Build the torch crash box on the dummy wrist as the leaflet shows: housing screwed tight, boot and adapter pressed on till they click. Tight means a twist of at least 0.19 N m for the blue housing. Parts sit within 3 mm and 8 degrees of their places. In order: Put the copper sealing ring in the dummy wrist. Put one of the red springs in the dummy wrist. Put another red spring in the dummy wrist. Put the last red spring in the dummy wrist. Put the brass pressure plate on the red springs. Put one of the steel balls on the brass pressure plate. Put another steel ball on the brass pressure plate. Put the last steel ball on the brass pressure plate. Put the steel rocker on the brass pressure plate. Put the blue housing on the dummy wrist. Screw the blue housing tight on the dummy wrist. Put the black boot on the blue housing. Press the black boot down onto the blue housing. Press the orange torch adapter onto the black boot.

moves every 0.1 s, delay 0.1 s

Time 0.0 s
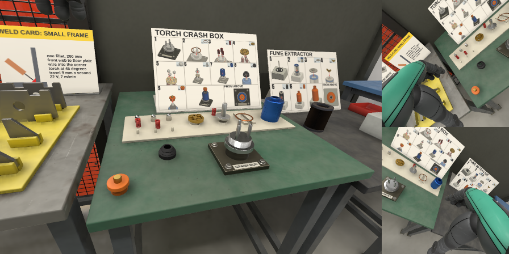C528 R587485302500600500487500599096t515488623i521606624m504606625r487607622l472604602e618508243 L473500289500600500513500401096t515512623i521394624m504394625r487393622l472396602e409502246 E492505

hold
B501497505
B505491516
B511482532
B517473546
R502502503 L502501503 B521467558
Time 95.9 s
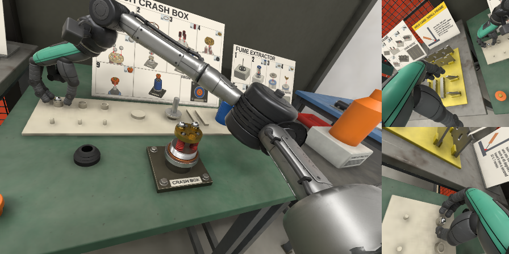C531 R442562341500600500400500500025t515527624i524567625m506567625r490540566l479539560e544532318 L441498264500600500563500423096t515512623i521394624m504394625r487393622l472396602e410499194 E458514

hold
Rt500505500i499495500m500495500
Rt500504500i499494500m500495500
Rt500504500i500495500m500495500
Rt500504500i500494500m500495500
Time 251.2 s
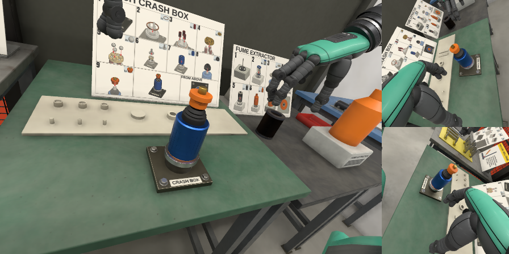C531 R563524327500600500401500485085t515496625i524597626m506597625r490541566l479539559e619527278 L476510287500600501437501422090t515506624i524401625m506401625r490460566l479461559e418495205 E458514

L482496485499497501500
L487498491e494500488
L493500496500499500500
hold
hold
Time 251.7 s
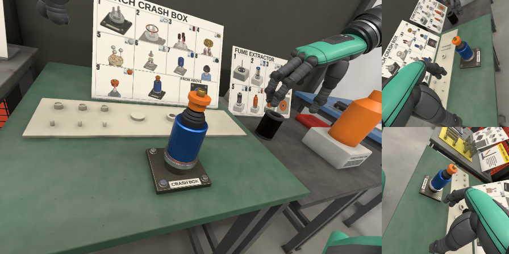C531 R563525327500600500401500485085t515496625i524597626m506597625r490541566l479539559e619527278 L467509281500600500441500419090t515506624i524401625m506401625r490460566l479461559e413497197 E458514

hold
hold
hold
hold
hold
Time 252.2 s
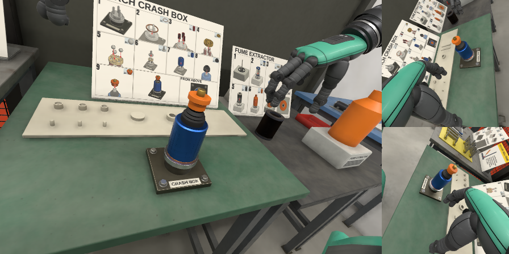C531 R563525327500600500401500485085t515496625i524597626m506597625r490541566l479539559e619527278 L467509281500600500441500419090t515506624i524401625m506401625r490460566l479461559e413497197 E458514

hold
hold
hold
hold
hold
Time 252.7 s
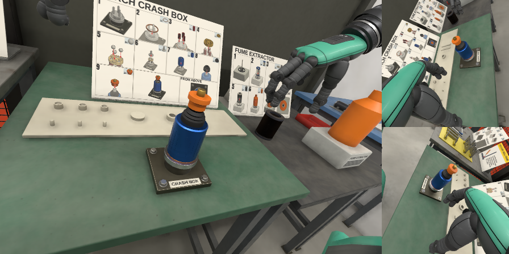C531 R563525327500600500401500485085t515496625i524597626m506597625r490541566l479539559e619527278 L467509281500600500441500419090t515506624i524401625m506401625r490460566l479461559e413497197 E458514

done
